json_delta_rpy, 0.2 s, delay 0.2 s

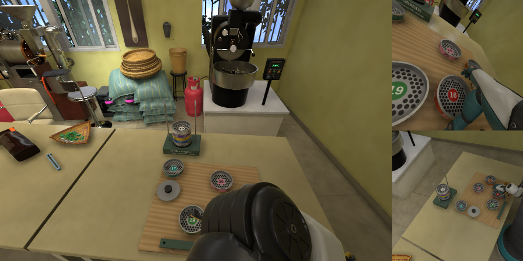R 69 -391 37, 0 -7 -100, -3 -100 7, 96, tips 15 -29 113, 21 122 113, 3 123 115, -13 123 111, -29 119 90. Base. Head -62 38. Camera 28 -80 748, 37 -69 -62, -88 -47 0

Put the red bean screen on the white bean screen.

{"arm": {"position": {"x": 0.3, "y": 0.4, "z": -1.7}}}
